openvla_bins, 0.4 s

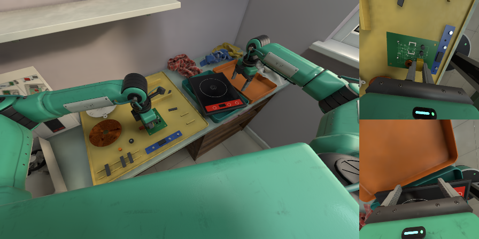R 349 -217 711, 0 55 83, 26 81 -53, 100. L -135 20 540, 0 55 84, 56 69 -46, 17. Base. Camera 1359, 0 -55 -83

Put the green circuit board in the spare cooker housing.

128 128 128 128 128 128 232 43 153 108 129 125 123 0 128 128 128
